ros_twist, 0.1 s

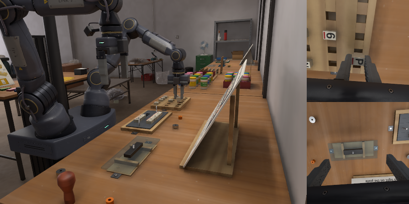R 422 -215 255, 0 0 -100, 0 100 0, 110. L 474 331 62, 0 0 -100, 100 -2 0, 24. Base. Camera 798 -829 361, -37 89 -26, 93 37 -4

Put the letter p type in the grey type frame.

right_twist: {linear: {x: 0.000, y: 0.000, z: 0.000}, angular: {x: 0.00, y: 0.00, z: 0.00}}
right_gripper: {position: 0.110}
left_twist: {linear: {x: -0.049, y: -0.115, z: 0.114}, angular: {x: 0.00, y: 0.00, z: 0.00}}
left_gripper: {position: 0.013}
cmd_vel: {linear: {x: 0.000, y: 0.000}, angular: {z: 0.00}}
